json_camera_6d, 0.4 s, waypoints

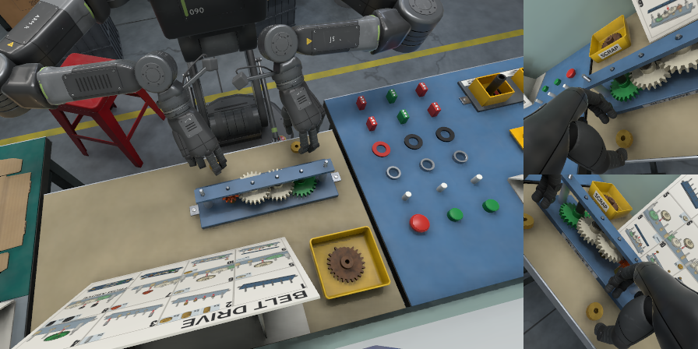R -118 -40 724, 5 45 89, 56 73 -40, 46, tips 15 16 124, 24 78 125, 6 77 125, -10 40 66, -21 39 59. L 84 -85 739, 5 46 89, -54 -73 41, 46, tips 15 -17 124, 24 -77 125, 6 -77 125, -10 -40 66, -21 -39 59. Base. Camera 673, -5 -45 -89
{"right": {"position": [-0.118, -0.040, 0.724], "rotation": [0.828, -0.518, 0.215, 0.559, 0.727, -0.399], "gripper": 0.046, "thumb": [0.015, 0.016, 0.124], "index": [0.024, 0.078, 0.125], "middle": [0.006, 0.077, 0.125], "ring": [-0.010, 0.040, 0.066], "little": [-0.021, 0.039, 0.059]}, "left": {"position": [0.084, -0.085, 0.739], "rotation": [-0.842, 0.497, -0.211, -0.538, -0.735, 0.413], "gripper": 0.046, "thumb": [0.015, -0.017, 0.124], "index": [0.024, -0.077, 0.125], "middle": [0.006, -0.077, 0.125], "ring": [-0.010, -0.040, 0.066], "little": [-0.021, -0.039, 0.059]}, "base": [0.000, 0.000, 0.000]}

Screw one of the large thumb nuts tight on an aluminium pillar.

{"right": {"position": [-0.117, -0.036, 0.732], "rotation": [0.829, -0.518, 0.212, 0.557, 0.726, -0.403], "gripper": 0.046, "thumb": [0.015, 0.017, 0.124], "index": [0.024, 0.078, 0.125], "middle": [0.006, 0.077, 0.125], "ring": [-0.010, 0.040, 0.066], "little": [-0.022, 0.039, 0.059]}, "left": {"position": [0.083, -0.082, 0.747], "rotation": [-0.840, 0.499, -0.215, -0.541, -0.734, 0.411], "gripper": 0.046, "thumb": [0.015, -0.017, 0.124], "index": [0.024, -0.077, 0.125], "middle": [0.006, -0.077, 0.125], "ring": [-0.010, -0.040, 0.066], "little": [-0.021, -0.040, 0.060]}, "base": [0.000, 0.000, 0.000]}
